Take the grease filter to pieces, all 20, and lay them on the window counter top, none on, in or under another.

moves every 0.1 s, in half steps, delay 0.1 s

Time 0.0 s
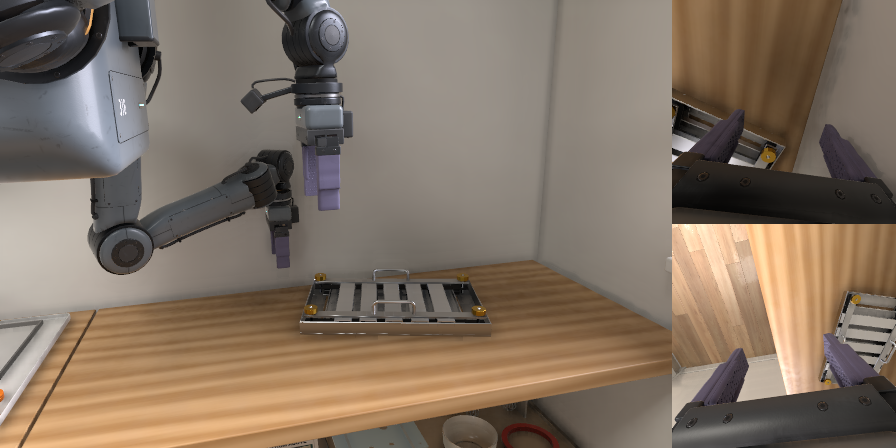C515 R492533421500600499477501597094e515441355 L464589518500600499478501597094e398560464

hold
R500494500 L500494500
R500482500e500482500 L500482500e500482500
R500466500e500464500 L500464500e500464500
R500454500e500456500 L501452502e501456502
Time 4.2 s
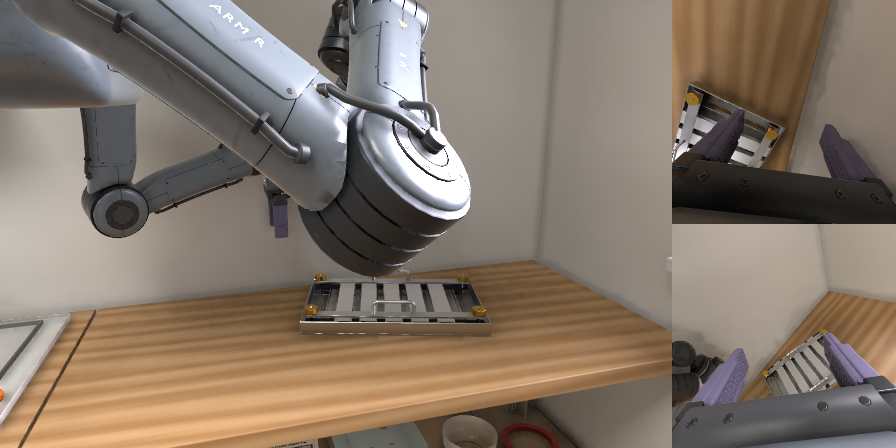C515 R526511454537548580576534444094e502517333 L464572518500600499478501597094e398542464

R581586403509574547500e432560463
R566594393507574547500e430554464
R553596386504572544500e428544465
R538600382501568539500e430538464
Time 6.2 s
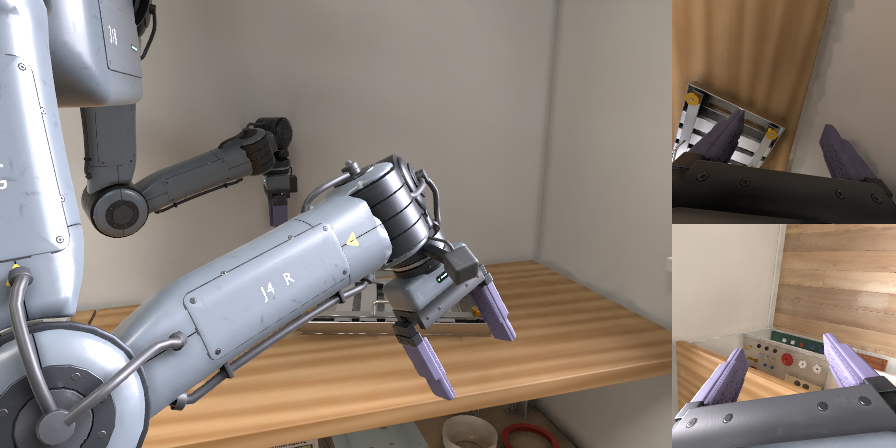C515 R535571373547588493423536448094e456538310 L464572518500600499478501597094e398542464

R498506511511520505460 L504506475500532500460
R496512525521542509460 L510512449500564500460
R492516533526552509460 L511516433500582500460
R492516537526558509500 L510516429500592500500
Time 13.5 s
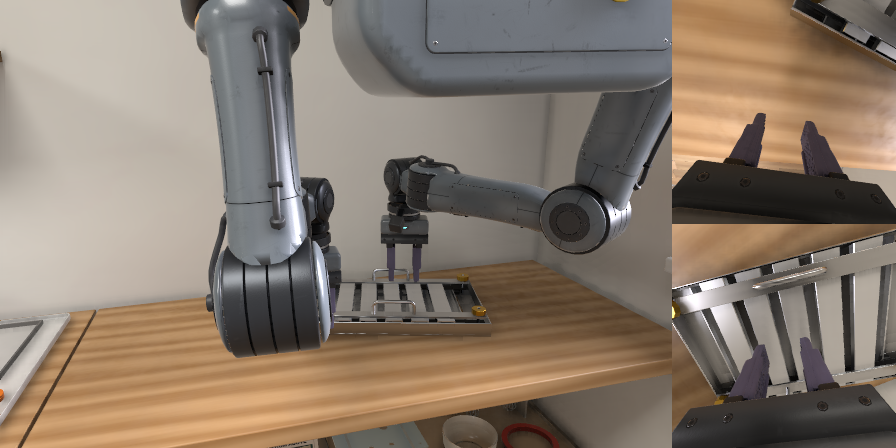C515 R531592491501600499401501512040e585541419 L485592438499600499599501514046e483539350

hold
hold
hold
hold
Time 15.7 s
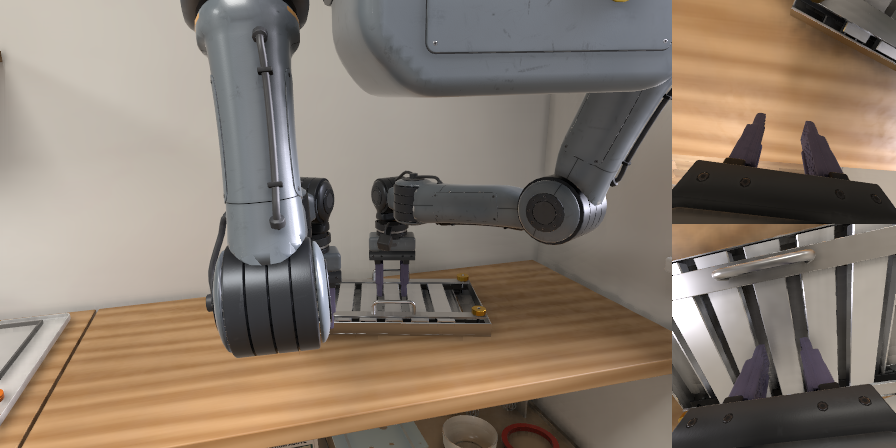C515 R525604495501600499400501508040e578538423 L485592438499600499599501514046e483539350

R500516500
hold
hold
R500500500500500500475
hold
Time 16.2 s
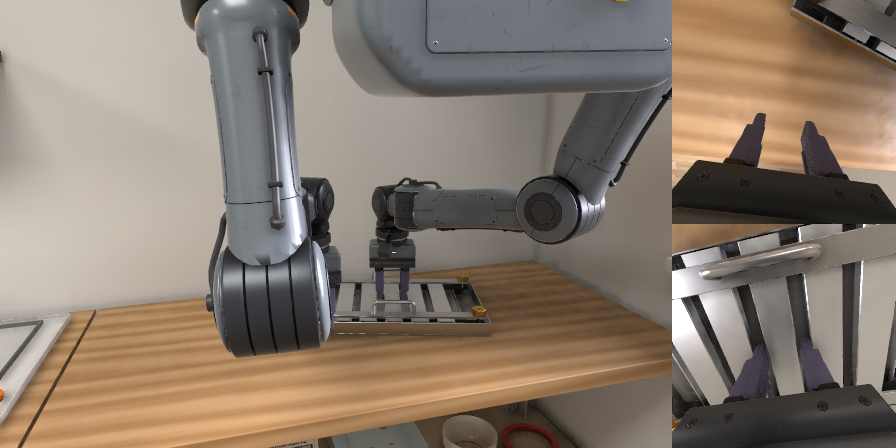C515 R525606495501600499400501508040e578538423 L485592438499600499599501514046e483539350

hold
hold
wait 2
R500492500
R500482500
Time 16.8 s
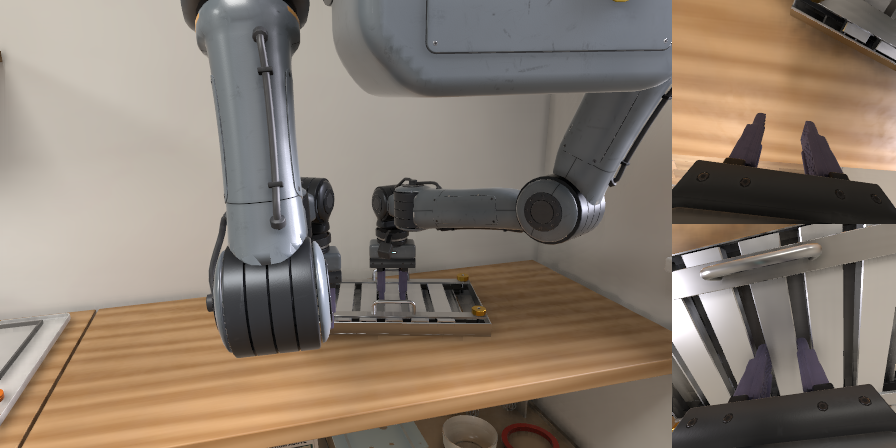C515 R525606495501600499400501508033e578538423 L485592438499600499599501514046e483539350

R500470500
R498460502
R494456509
hold
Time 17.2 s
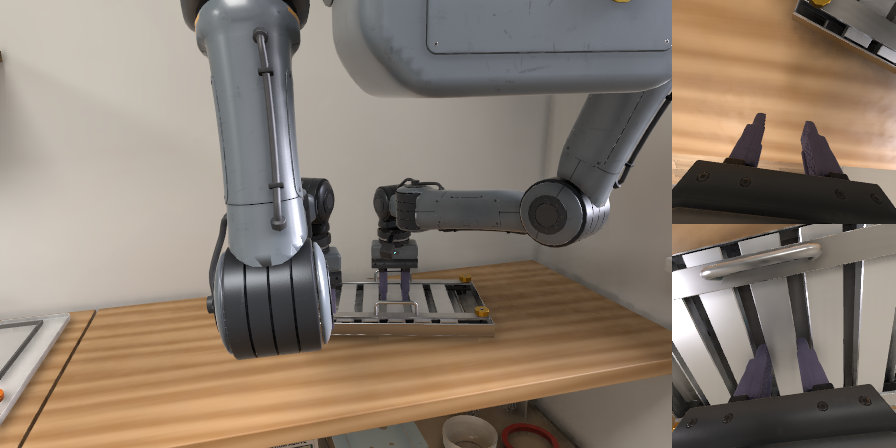C515 R527605493502600498400502508033e579539422 L486592437499600499599501514046e484539350

R491446516
hold
hold
hold
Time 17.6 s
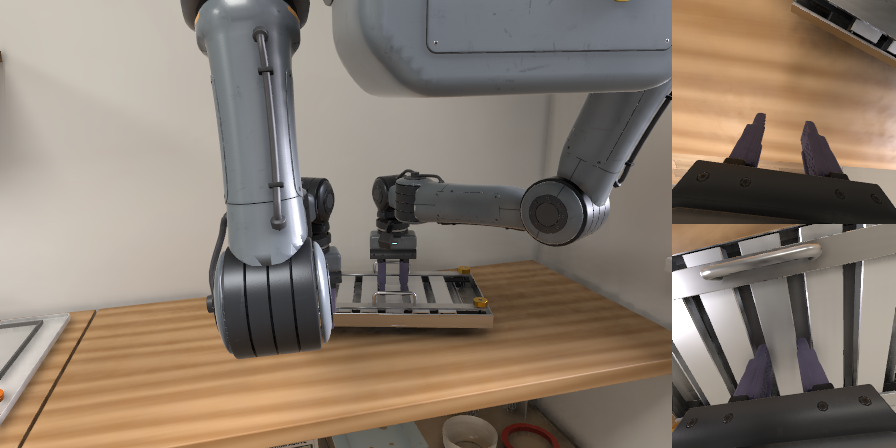C515 R526600494501600499400501508033e579539423 L486592437499600499599501514046e483539350

R494478491502494500500
R487476475502488500500
R478478457500482500500
R472478446500478500500
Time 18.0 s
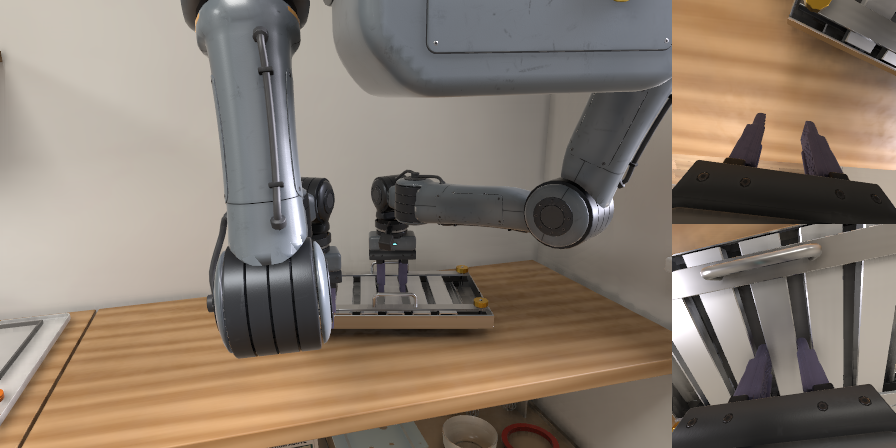C515 R524600490501600500400501502033e581540419 L486592437499600499599501514046e483539350

R470476435500476502500
R470476433500476502500
R474482446500480500500
R478490467500484500500
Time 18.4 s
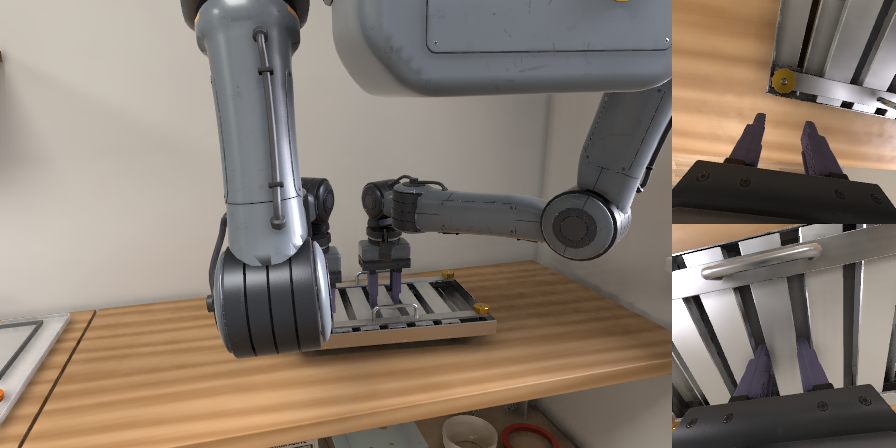C515 R518600474501600500401501483033e584542413 L486592437499600499599501514046e483539350

R486494489
R492496500500498502500
R497496505500500500500
R499516506500500500514
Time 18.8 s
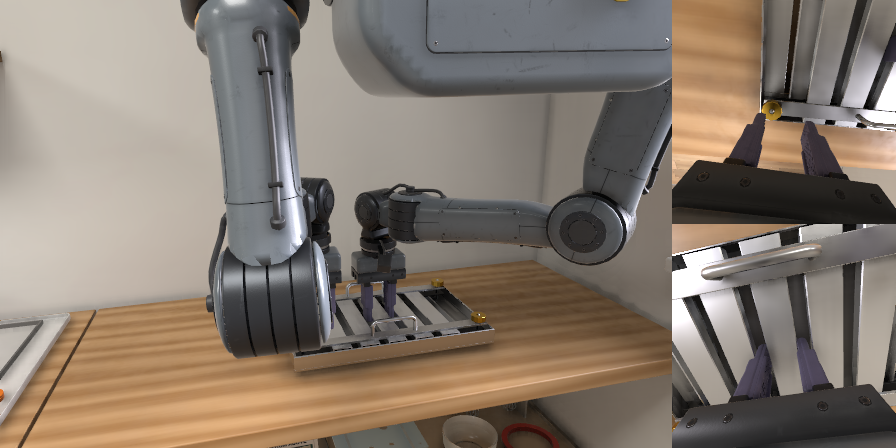C515 R516604471501600499403501477033e583542412 L486592437499600499599501514046e483539350

R499508506502500500507
hold
hold
R503502496
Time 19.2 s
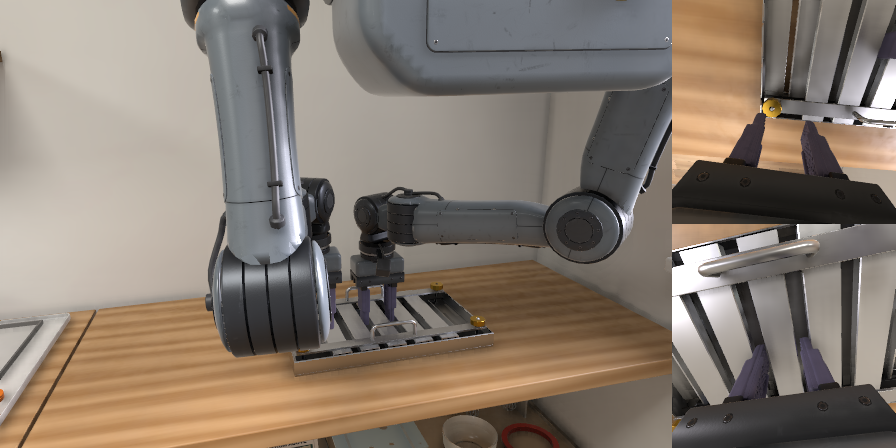C515 R516605472501600500403501477046e583542412 L486592438499600499599501514046e483539350

R504480499 L498500502
R509458498498506498506 L496500501
R513446496498540500500 L498500502
R513444494500576500500 L496500501500498500500
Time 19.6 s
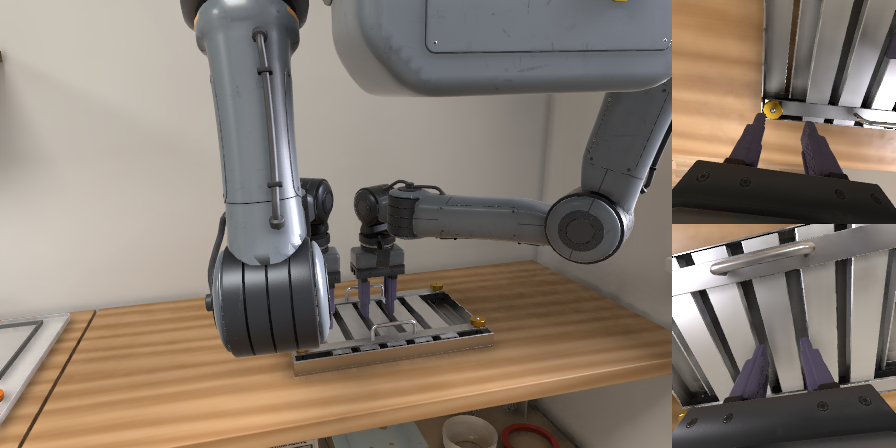C515 R516600472501600500402501479040e584542412 L485592438499600499599501514046e483539350

R531460490500594500500 L495500503
R548480485498598500500 L495500503
R558494483498600500500 L496500501502498500500
R558500485500600498500 L494500501
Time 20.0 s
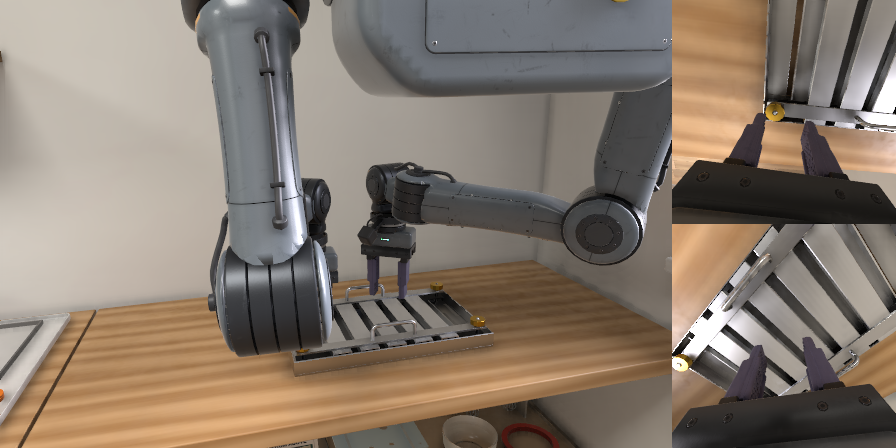C515 R524591469500600499415500552046e594543413 L484592438499600499599501515046e483539350

R558500485500600498500 L494500501
R560500485500600500500 L495500503
R560502483498600500500 L495502503500498500500
R560502483498600500500 L494502501
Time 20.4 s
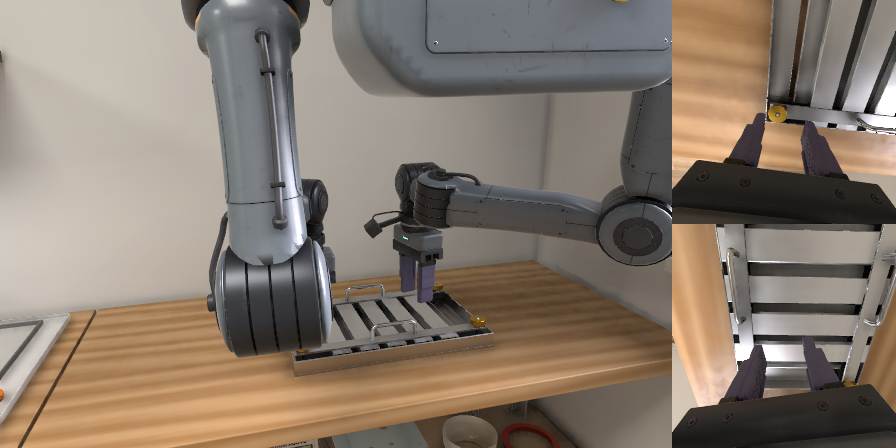C515 R536591466499600500467500594046e603543413 L483592439499600500599501516046e484539350

R562504488500602500500 L493500503500498500500
R562504488500602498500
R560504485498600498500e547492491 L498500502
R558502485500598500500e542494474 L498500502
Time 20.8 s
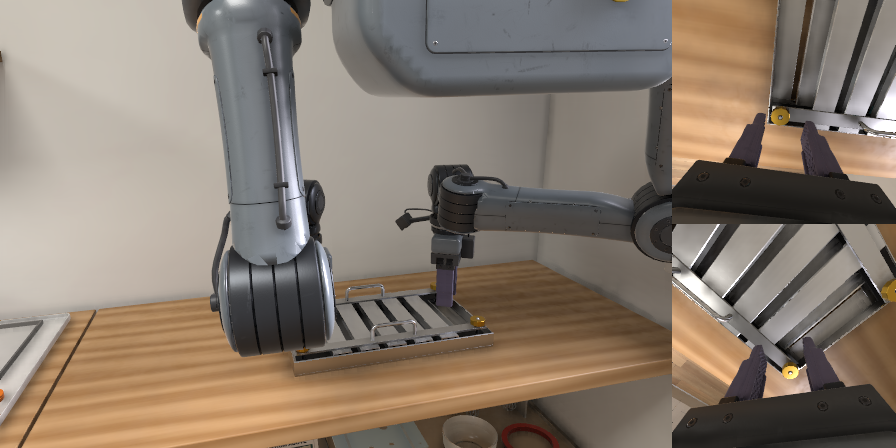C515 R549591463499600500543501590046e614541413 L482593439499600500599501517046e484539351

R552502484500590500500e538494473 L496500501
R545502487500576500500e533494480 L498500502500498500500
R526500493500546500500e519496487
Re505498497
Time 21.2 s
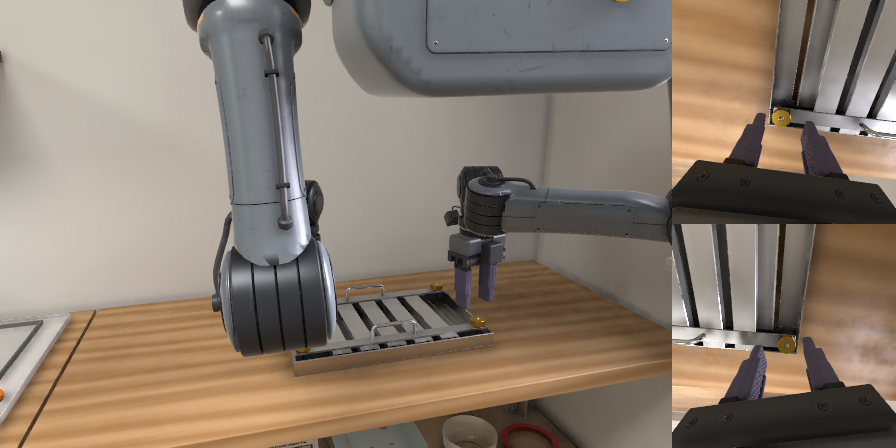C515 R561592460499600500591501543046e622540408 L481593439499600500598501518046e484540351

L498498500
hold
hold
hold
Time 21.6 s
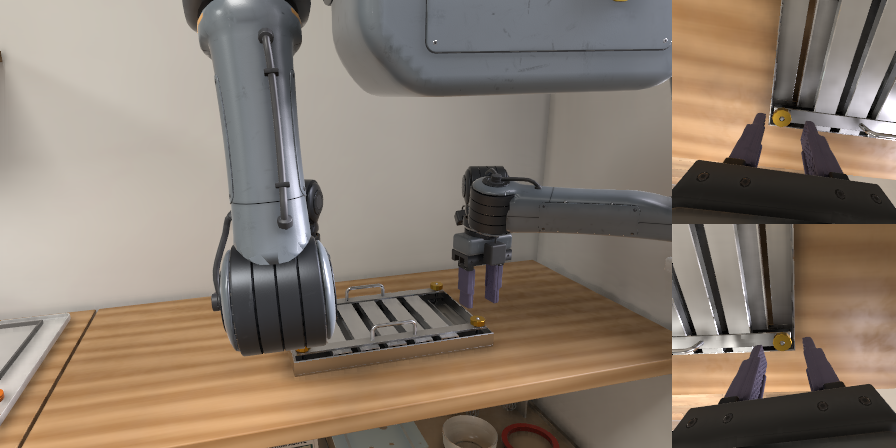C515 R562592459499600500593501536046e623540407 L481593439499600500598501518046e484539351

R499514496 L499514496
R497530493 L499530494
R496536491 L498536491
R497536495e463510458 L501534496
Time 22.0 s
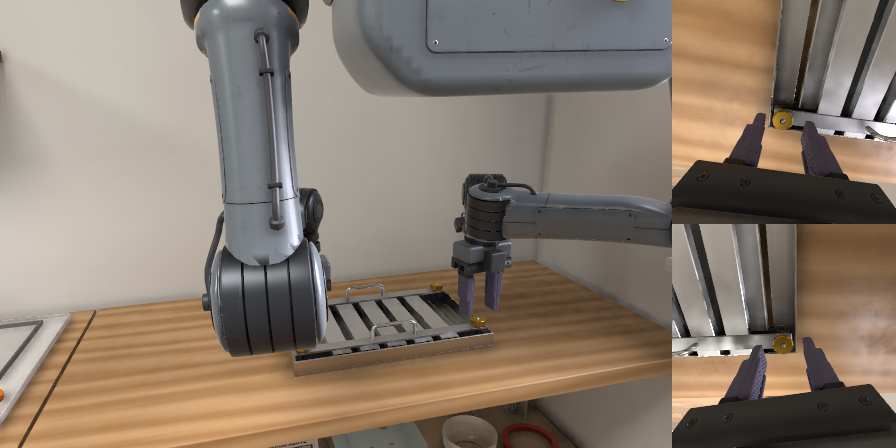C515 R562596458499600500593501537046e620541404 L481597438499600500598501518046e482539350

R500528500e467508459 L502526498
R500520498e476504469 L500518500
R502510500e489500484 L500510500
Re497500495
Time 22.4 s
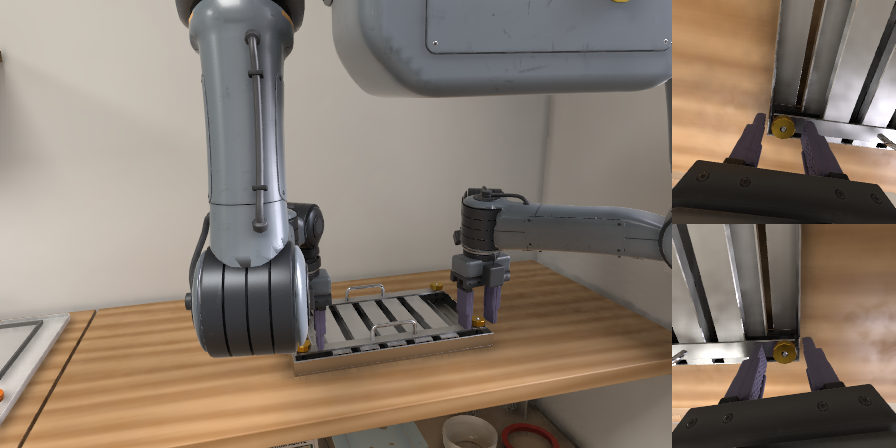C515 R561602458499600500593501537046e613542396 L481602438499600500598501518046e479540350

hold
R500500500500500500469 L500500500500500500470
hold
hold
hold
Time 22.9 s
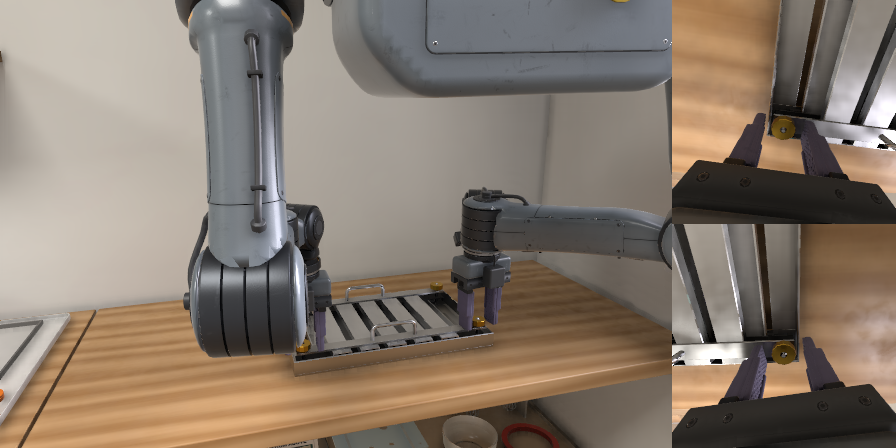C515 R562602458499600500593501537046e612542395 L481602438499600500598501518045e478539350

hold
hold
hold
hold
R500500500500494500500 L502498500500494500500
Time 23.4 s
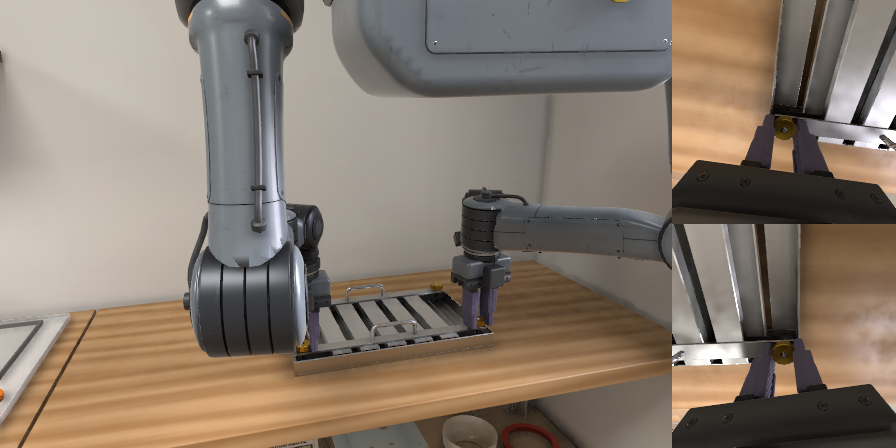C515 R562602458499600500593501537026e612542395 L481602438499600500598501518026e478539350

R500500502500464500500 L502500502500464500500
R500500502500430500500 L502500502500430500500
R500500502500408500500 L502500502500408500500
R498500500500396500500 L500500502500396500500
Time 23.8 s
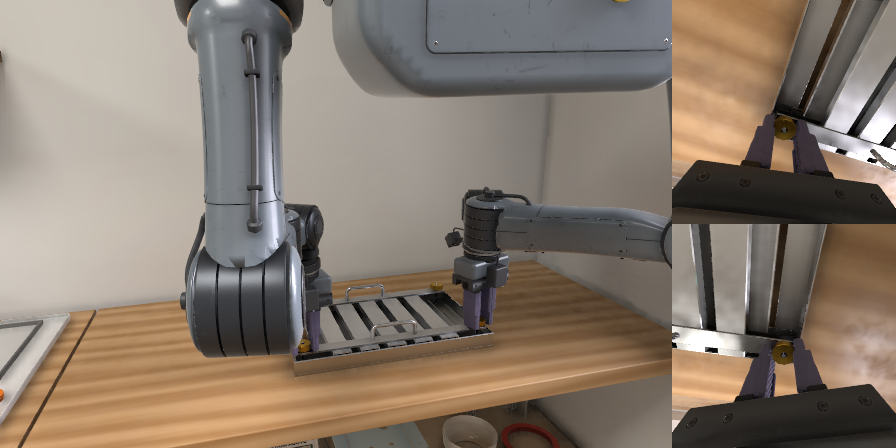C515 R562602458499600500574501567026e612542392 L481602438499600500586501551026e477539349

R498500500500392500500 L498500500500390500500
R496500499500392500500 L498500500500390500500
R496500499500392500500 L496500499500392500500
R496500499500392500500 L496500499500392500500
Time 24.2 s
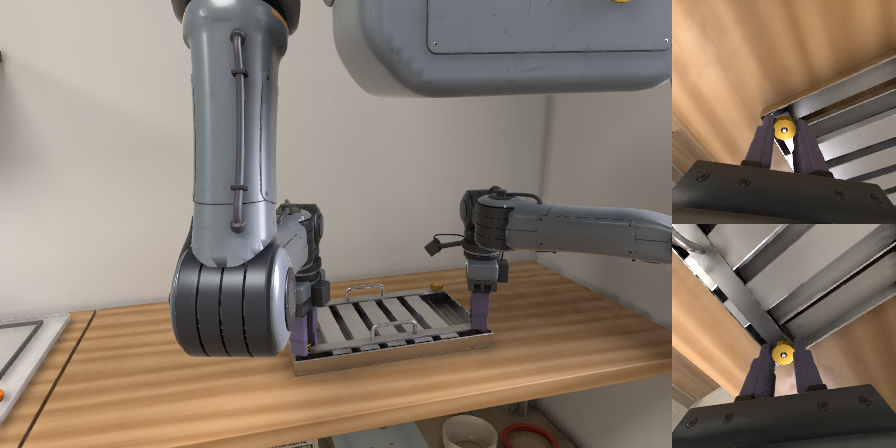C515 R562602458500600499500501600026e612542387 L482602439500600499520501598026e474539349

R496500499500392500500 L496500497500392500500
R496500499500392502500 L496500497500392500500
R496498497500392502500 L496500497500392500500
R498498498500392500500 L497500495500392500500e483502515
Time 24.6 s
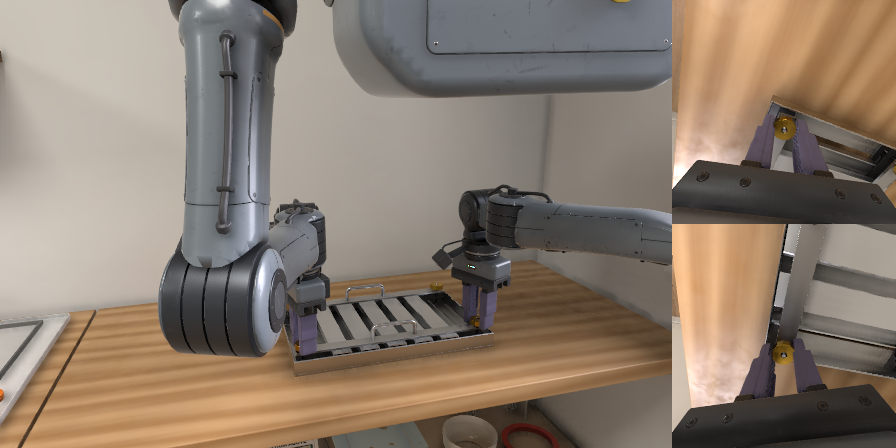C515 R562602459501600499426501567026e611541384 L482602440501600500441501581026e472540351

R498498498500392500500 L499500496500392500500
R498498498498392500500 L499500494498392500500
R498498498498392500500 L501500494498392500500
R498498498498392500500 L501500494498392500500
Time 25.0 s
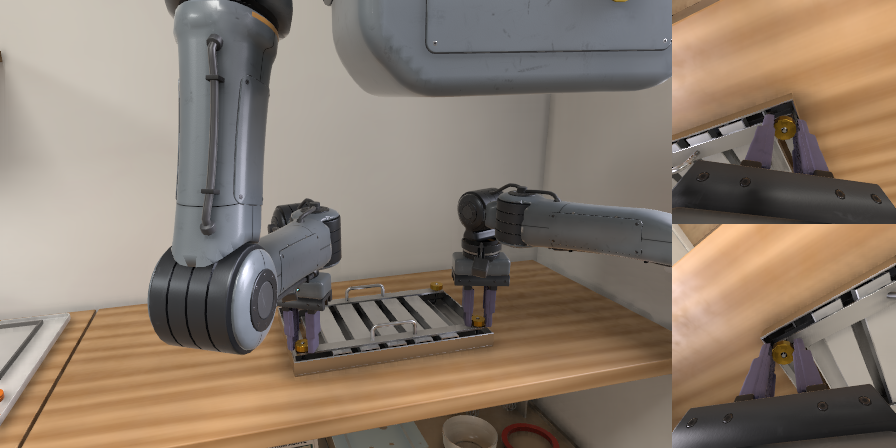C515 R561602459501600500401501490026e609541381 L482602440501600501400501510026e468540355

R498498498500394500500 L503498495498392500500
R500498498500392500500 L503500495498392500500
R500498498500392500500 L503500496498392498500
R500498498500392500500 L503500496498392498500e493502515
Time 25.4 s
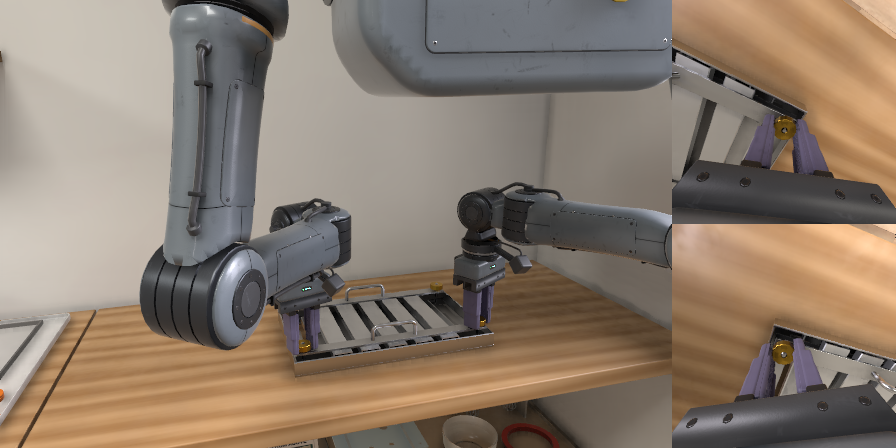C515 R561602458501600501441501419026e606541381 L481602440500600501426501433026e465541360

R500498498500392500500 L504500499500394498500e497502504
R500498500500392500500 L504500499500392500500e502500498
R502498500500392500500e471502513 L504502501500392500500e507500497
R502498500500392500500 L504502501500392498500e506500499
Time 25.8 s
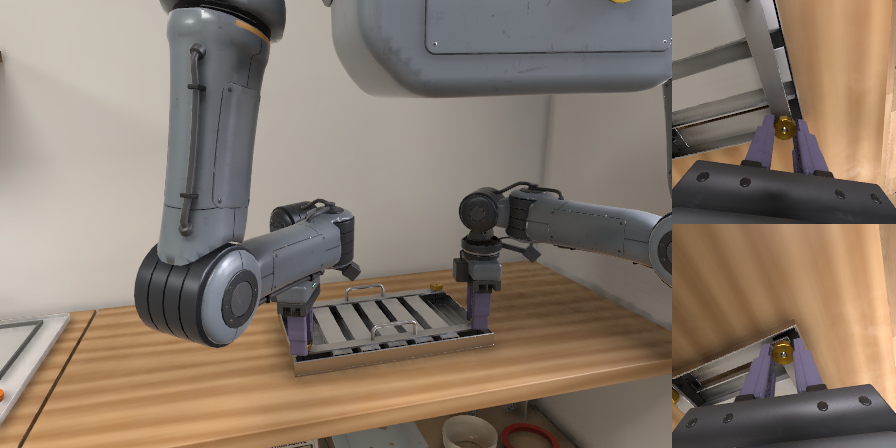C515 R561602458500600501509501400026e602542382 L480602439499600501489501401026e464541360

R502498502500392498500 L504500503500392500500e502502500
R502498502500392498500 L504500503500392500500e502500500
R502498502500394500500e476502508 L503500505500392500500e504502503
R500498502500392500500e485500501 L503500507502392500500e504502501
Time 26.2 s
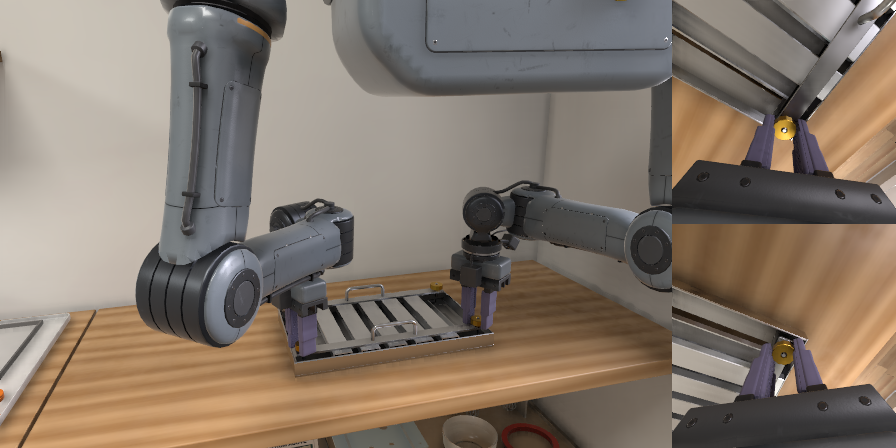C515 R561602458500600501586501449026e595542385 L480602438499600500574501433026e464541360

R500496502500392500500e492500500 L501500506502392500500e506502501
R500496502500394500500e496500497 L500500508502394500500e505502503
R500498502500402500500e498500498 L500500508502402500500e501502506
R498498502500416500514e498500498 L498500508502416500514e498502510
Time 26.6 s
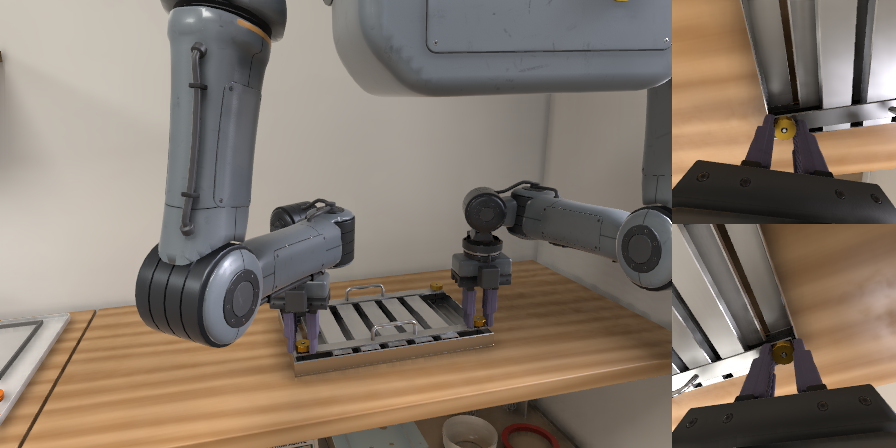C515 R562602458499600500596501527026e595542385 L481602437500600499600501508026e464541361

R498498502500452500512e500500498 L498500508502450500511e501500506
R498498502500484500500 Le504500503
hold
hold
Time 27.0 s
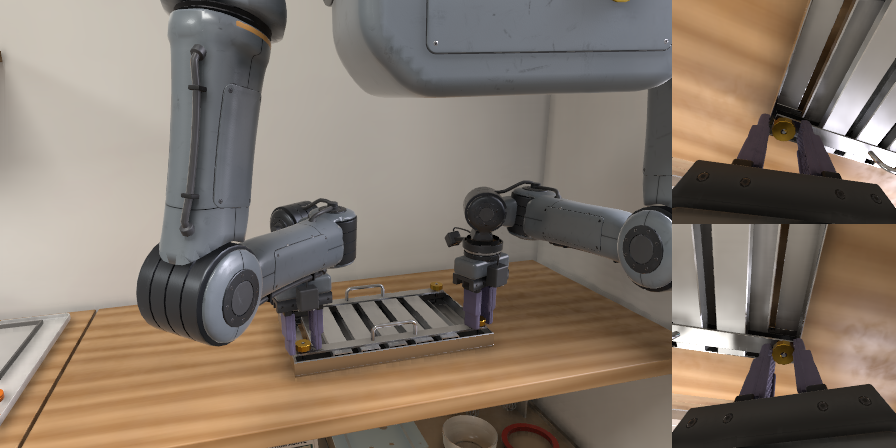C515 R561601458499600500583501556035e595542385 L481602438500600500593500538040e464542362

hold
R500500500500508500500 L500500500500506500500
R500500500500538500500 L500500500500536500500
R500500500500570500500 L500500500500570500500
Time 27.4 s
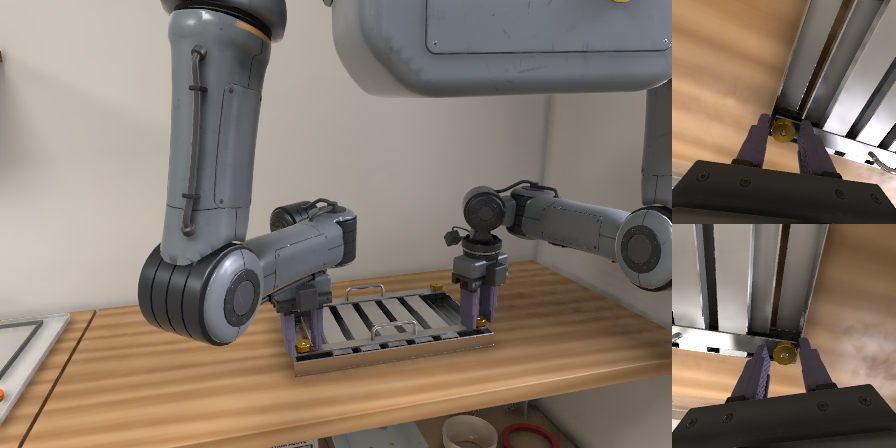C515 R561601458499600500587501550038e596542384 L481602438499600500595501532037e465542361

R500502498500592500500 L502500498500592500500
R500502500500604500500 L500500498500604500500
R500500500500606500500 L500500500500608500500
R500500500500608500500 L500500500500608500500
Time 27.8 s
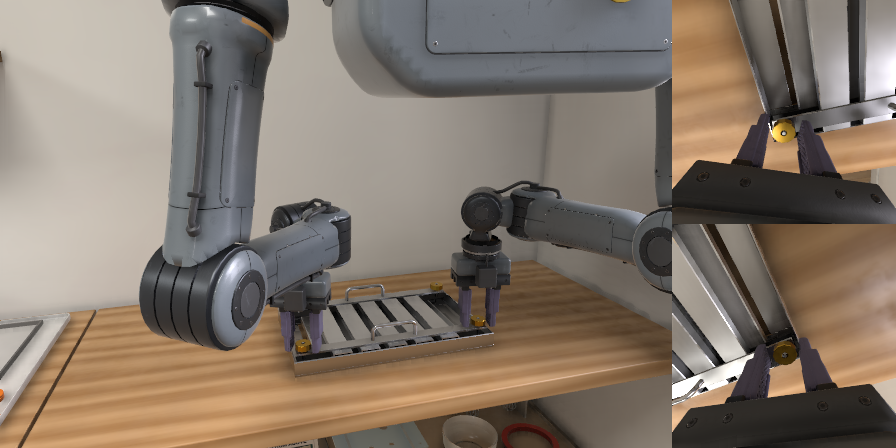C515 R561602458499600500598501480038e601542382 L480602439499600500592501462037e467541356

R500500498500608500500 L500498500500608500500
R500500500500608498500 L500498498500608498500
R500498502500608500500 L500500500500606498500
R502498502502608500500 L500500500500608500500
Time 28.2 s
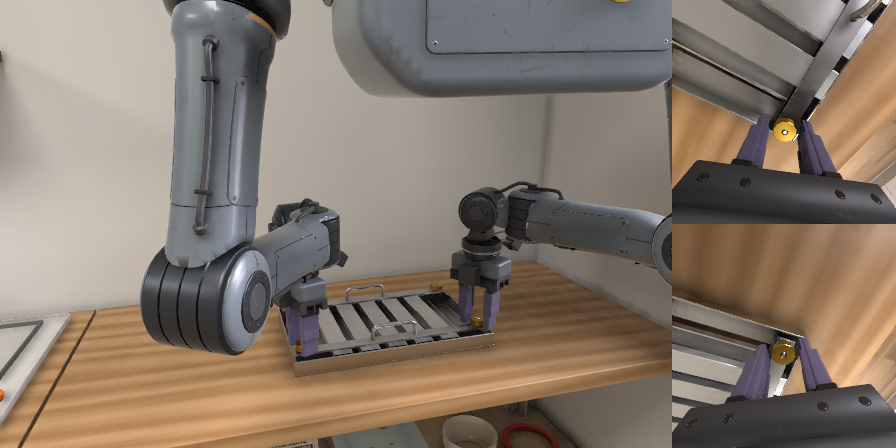C515 R561602458500600500551500414038e605541381 L480602439500600500533500406037e470540352

R500500500500606500500 L500500500500608500500
R500500500500606500500 L500500500500606498500
R500500498500608500500 L500500500500608498500
R500502498500608500500 L500500500500608500500
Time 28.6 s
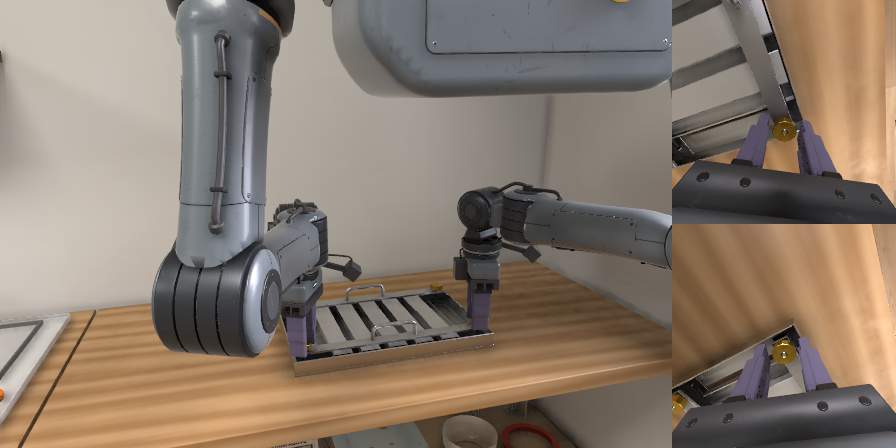C515 R561601458500600501471501404038e608541381 L481602440500600500453501412037e473539350

R500502500500608500500 L500500500500608500500
R500500502500608498500 L500498500500608500500
R500498502500608498500 L500500500500608500500
R500498502500608500500 L498500500500606500500
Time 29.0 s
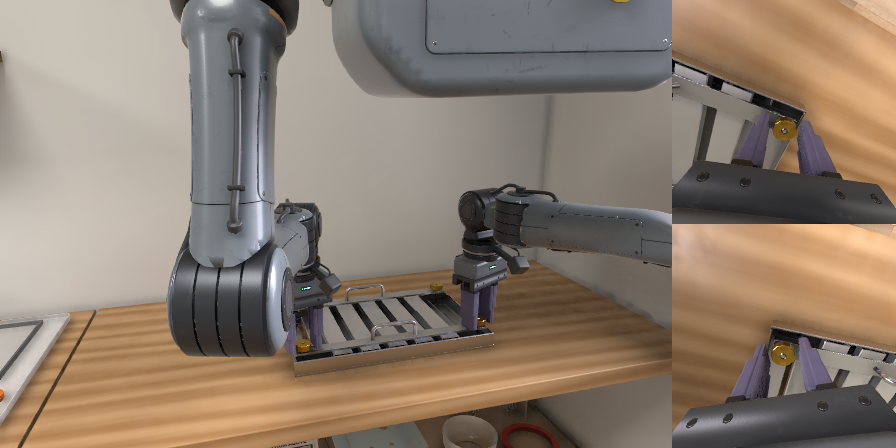C515 R561602458501600500409501458038e612541384 L481602440500600500403500476037e475539349

R500500500500608502500 L500500500500606498500
R500500498500608500500 L502498500500608498500
R502498500500606498500 L502500500500608500500
R502498502500606500500 L500500502500608500500e517504518
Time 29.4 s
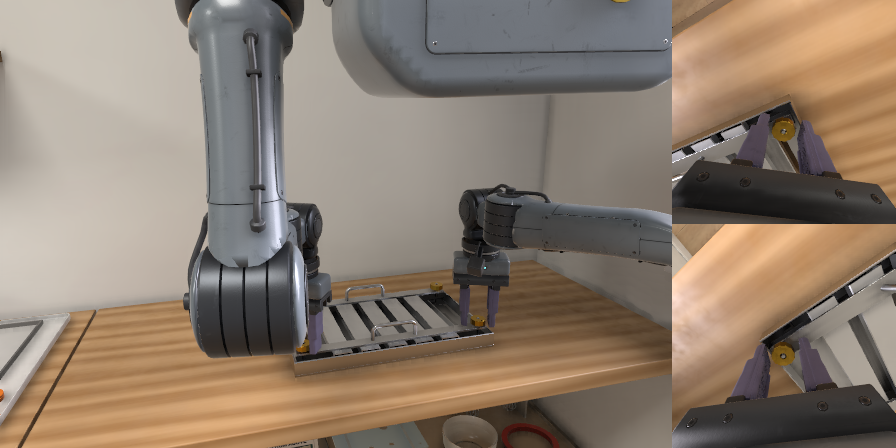C515 R561601458501600499408501539038e613541387 L482602439501600500417501556037e479540350

R500500502500608500500 L498500500500608500500e522504523
R500500500500608500500 L498500498500606500500e518504522
R500500500500608500500e502504533 L500500500500608500500e517506520
R500500500500606500500 L500500500500608500500
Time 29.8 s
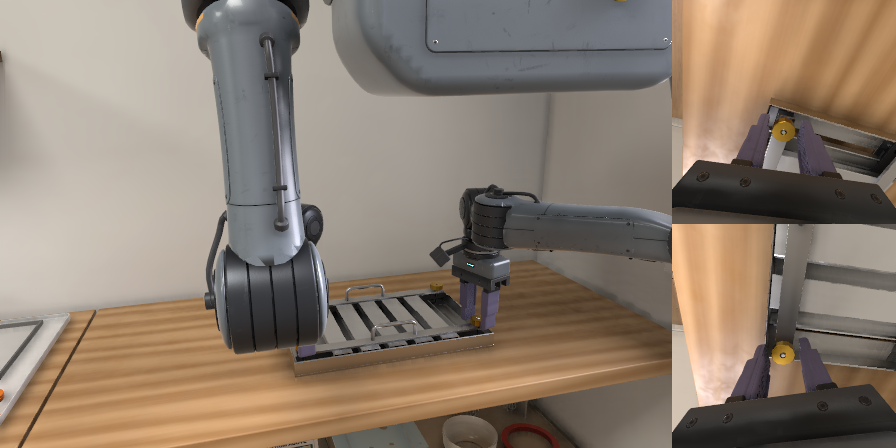C515 R561601458500600499467501594038e613542393 L482602439500600500485500599037e483540355

R500500500500606500500 L500500500500608500500
R500500498500608500500e503500515 L502500500500608500500
R498500500500608500500e503500505 L502500500498606500500e511502514
R500502500498606500500e502500502 L500500500498604502500e504500503
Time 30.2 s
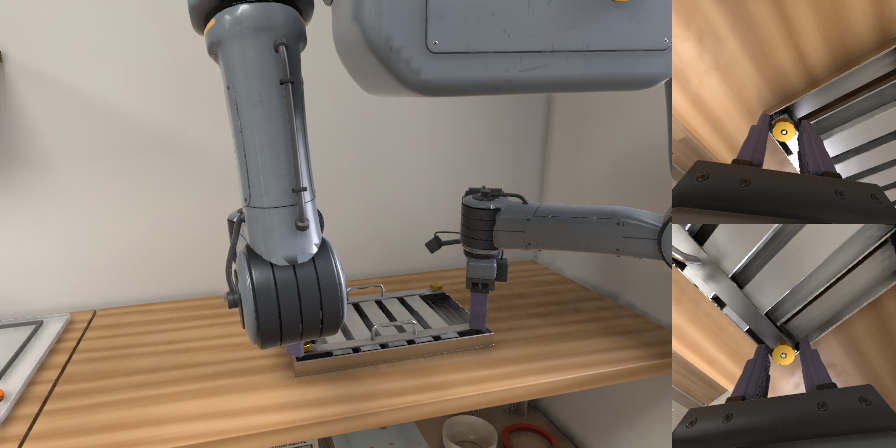C515 R561601458499600500547501588038e613542397 L481602438500600500564500577037e487541359

R500502500500598500500e502500502 L500500500500598500500e500500502
R500500500500584500500e504500503 L500500502500584500500e499500504
R500498500500548500500e502498502 L502500502500550500500e499500504
R500500500500516500500
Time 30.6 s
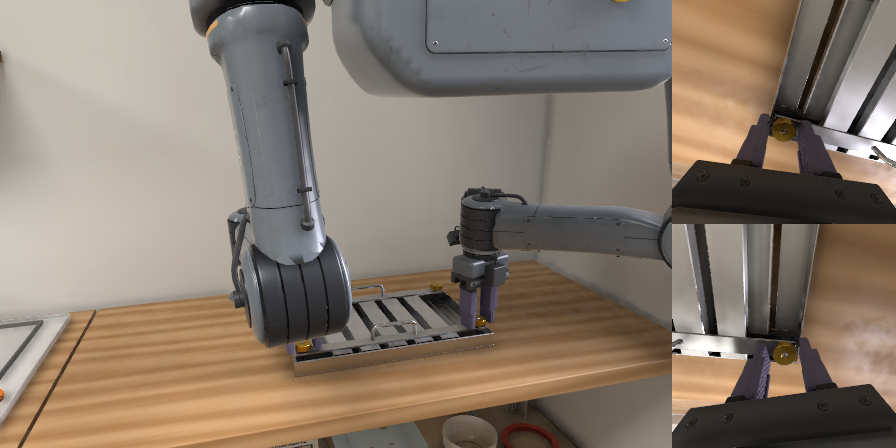C515 R561601458499600500592501539038e613542397 L481602438499600499598501520037e487541359

R500500500 L500500500
R500500498500500500478 L498500498500500500478
hold
R500500500
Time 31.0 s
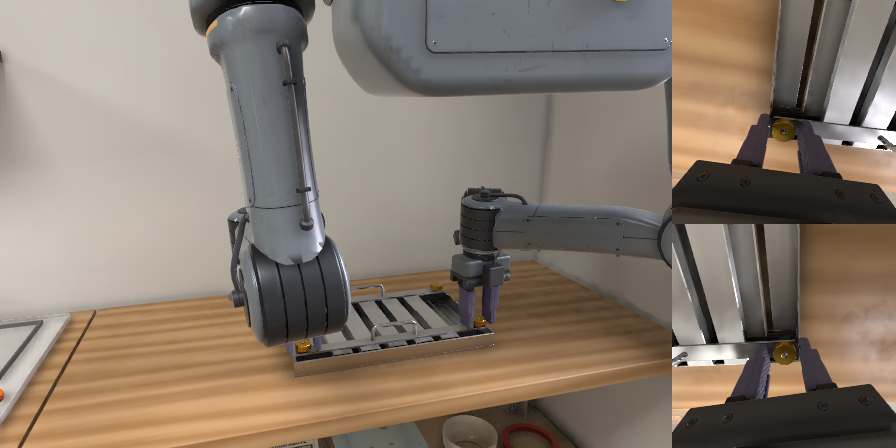C515 R561601458499600500593501536038e613542397 L481602438499600499599501517037e487541359

hold
hold
hold
hold
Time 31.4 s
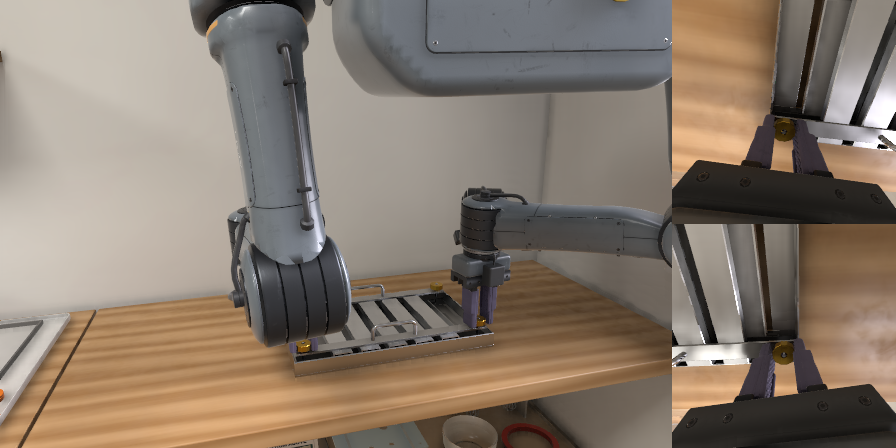C515 R562601458499600500593501536026e613542397 L481602438499600499598501517025e487541359

hold
R500500500500462500500 L500500500500462500500
R500500500500424500500 L500500500500424500500
R500500500500402500500 L500500500500402500500
R500500500500388500500 L502502500500388500500
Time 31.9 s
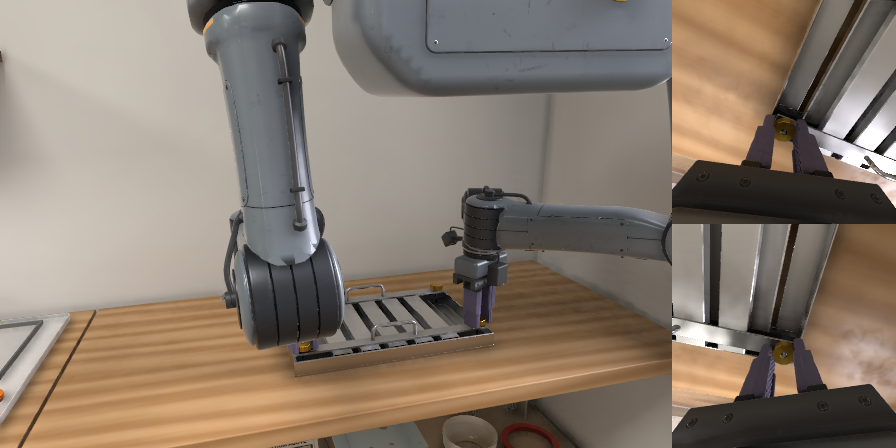C515 R562601458499600500566501576026e613542393 L481602438499600499579501561025e485541356

R500500500500384500500 L502500500500384500500
R500500500500384500500 L502500500500384500500
R500500500500384500500 L502500502500384500500
R498500500500384500500 L502500502500384500500
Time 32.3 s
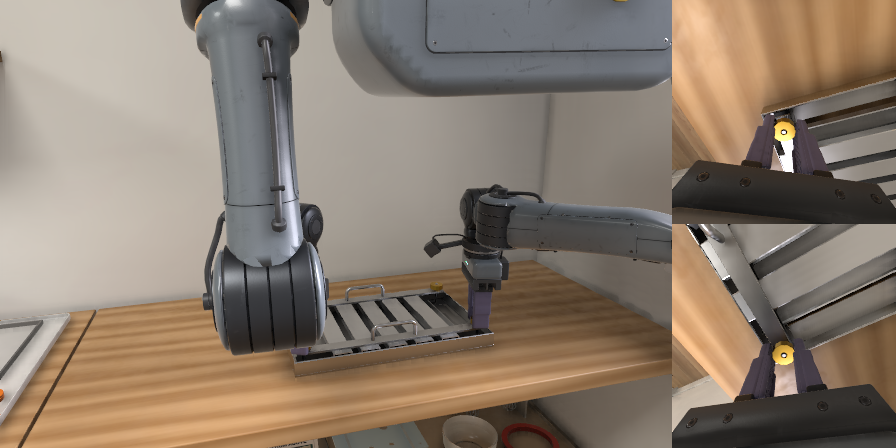C515 R562601458500600499482501598026e612541387 L482602438500600499502501600025e481540352

R498500500500384500500 L502500502500384500500
R498500500500384500500 L500500502500382500500
R498500498500384500500 L502500502500382500500
R498500498500384500500 L502500502500384500500
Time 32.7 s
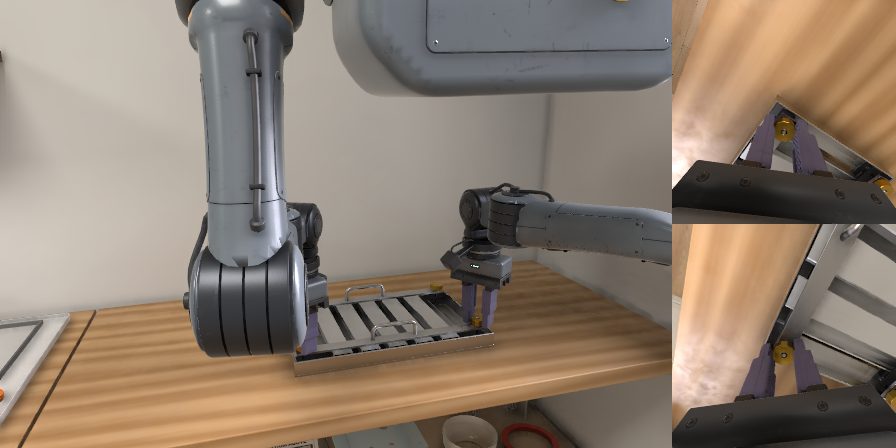C515 R561601458500600499412501547026e611541383 L482602439501600499423501564025e477539349

R498500498500384500500 L499500504500384500500
R498502498500384500500 L499500504500382500500
R498502498500384500500 L499498504500382500500
R498500498500384500500 L499498504500384500500
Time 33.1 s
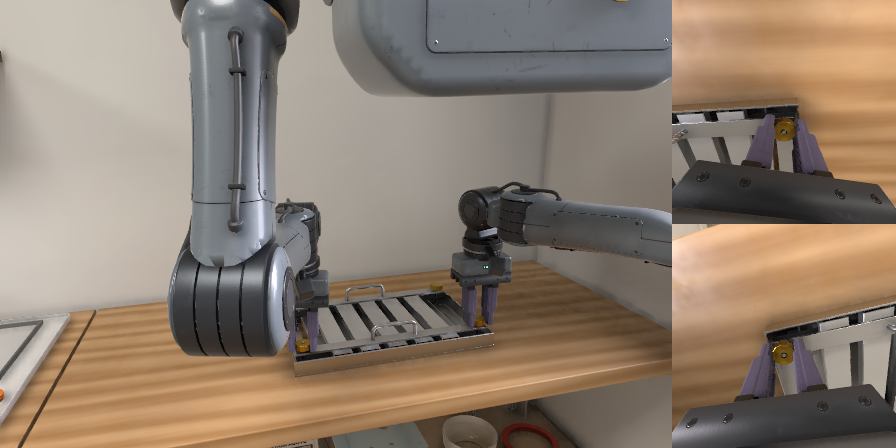C515 R561601458501600500408501461026e608541381 L482602439501600500402501479025e474539349

R498500498500384498500 L499498504500384502500
R498500498500384498500 L500500502500382502500
R498502498500384500500 L500500502500382500500
R498502500500384500500 L500500502500384500500
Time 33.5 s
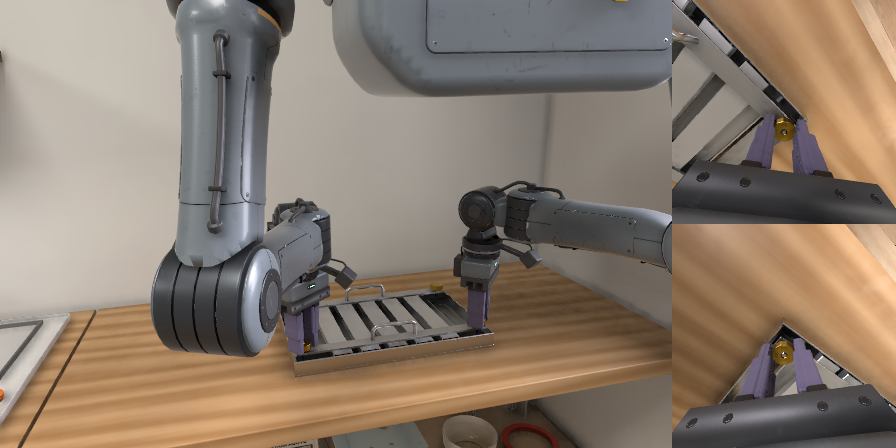C515 R561601458500600501473501404026e605541381 L481602440501600500455501411025e470540351

R498502498500382498500 L500500502500384502500
R498502498500384498500 L500500502500384502500
R498502500500384500500 L500500502500382500500
R498500500498384500500 L498500502500382500500
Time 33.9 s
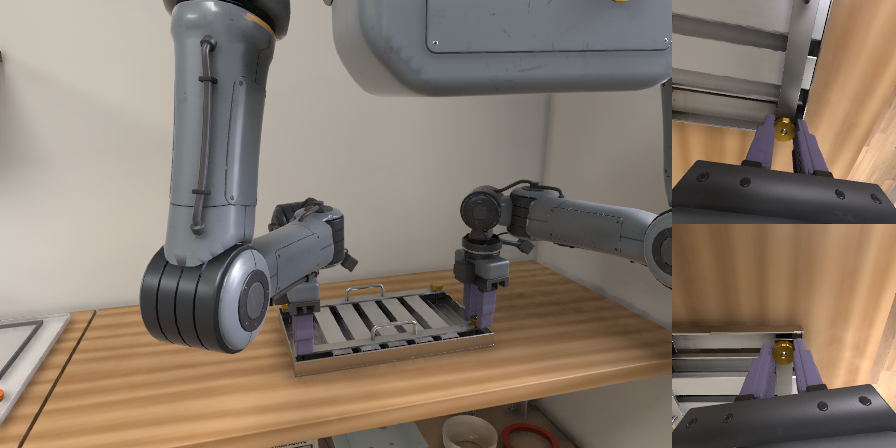C515 R561601458500600501559501419026e600542383 L480602439500600500542501409025e467541356

R498502500498384500500 L498500500500384500500
R498502500500384500500 L498500500500384500500
R498502500500384500500e482502509 L498500500500382500500e489502514
R498502500500386500500e495500505 L498498500500386500500e496500501
